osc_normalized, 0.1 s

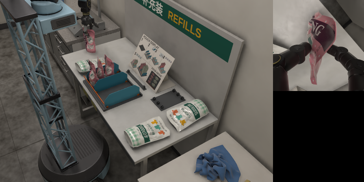R 511 481 177, 2 -1 -100, 80 60 0, 27, tips 0 -27 176, 30 125 157, 0 24 178, -30 123 159. Camera -361 -1431 1301, 44 61 -66, 81 -59 0

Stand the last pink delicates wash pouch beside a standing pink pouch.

[0.000, 0.000, 0.000, 0.000, 0.000, 0.000, 0.76, 0.000, 0.009, 0.000, 0.000, 0.000, 0.000, 0.000, -0.009, 0.000, 0.000, 0.000, 0.000]
